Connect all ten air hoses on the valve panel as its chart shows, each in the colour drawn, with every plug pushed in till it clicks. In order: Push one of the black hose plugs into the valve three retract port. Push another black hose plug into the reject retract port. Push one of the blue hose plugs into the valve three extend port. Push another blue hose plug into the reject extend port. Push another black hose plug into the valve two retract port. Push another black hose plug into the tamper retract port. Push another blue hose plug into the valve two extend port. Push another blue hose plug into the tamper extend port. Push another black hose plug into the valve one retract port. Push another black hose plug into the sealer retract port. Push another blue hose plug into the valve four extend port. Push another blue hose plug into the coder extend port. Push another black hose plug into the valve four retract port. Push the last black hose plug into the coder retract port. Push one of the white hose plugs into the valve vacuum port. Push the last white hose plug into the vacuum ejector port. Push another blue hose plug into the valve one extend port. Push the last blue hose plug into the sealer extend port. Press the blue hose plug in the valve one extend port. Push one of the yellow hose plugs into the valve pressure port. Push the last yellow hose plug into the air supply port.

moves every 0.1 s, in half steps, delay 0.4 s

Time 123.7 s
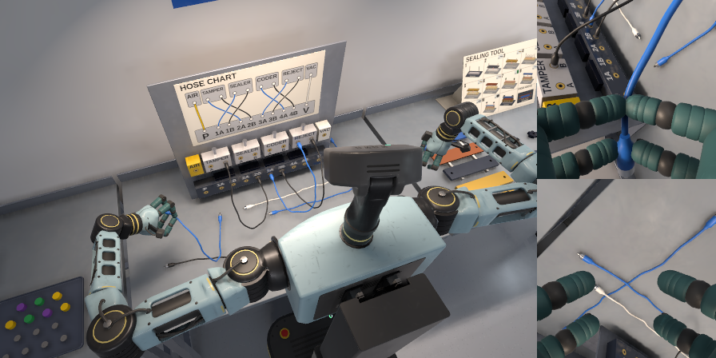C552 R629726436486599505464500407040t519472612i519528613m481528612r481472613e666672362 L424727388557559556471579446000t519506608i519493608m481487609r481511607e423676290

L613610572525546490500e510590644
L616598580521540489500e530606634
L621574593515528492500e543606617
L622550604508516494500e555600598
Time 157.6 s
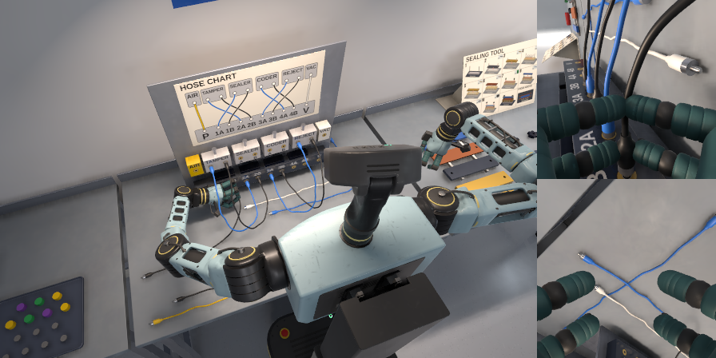C552 R629726436486599505464500407040t519472612i519528613m481528612r481472613e666673362 L467764433587537532464593491000t519505608i519493608m481489607r481512608e434713347

hold
L497500503
L500498497
L501498496
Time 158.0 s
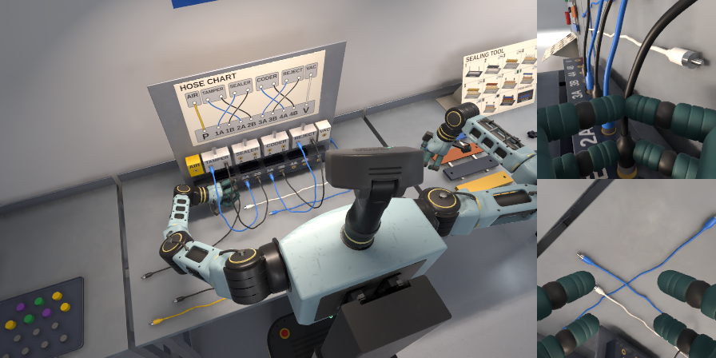C552 R629726435486599506464500407040t519472612i519528613m481528612r481472613e666673362 L466764434587537532464593491000t519505608i519493608m481489607r481512608e436713349

hold
hold
hold
hold
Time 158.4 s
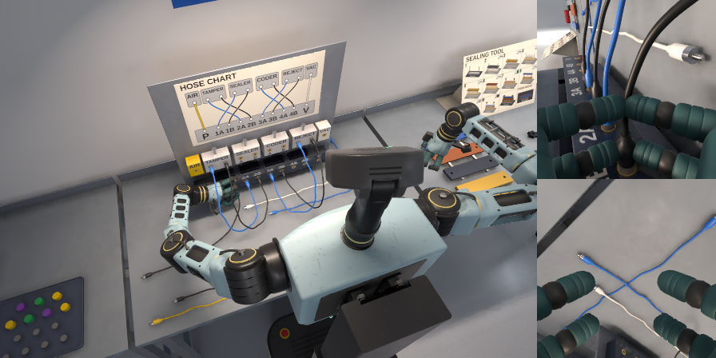C552 R629726436486599505464500407040t519472612i519528613m481528612r481472613e666673362 L466764435587538532463593491000t519505608i519493608m481489607r481512608e436713350

L499498501
L499498504
L496498507
L496498510
L495498514
L494498516
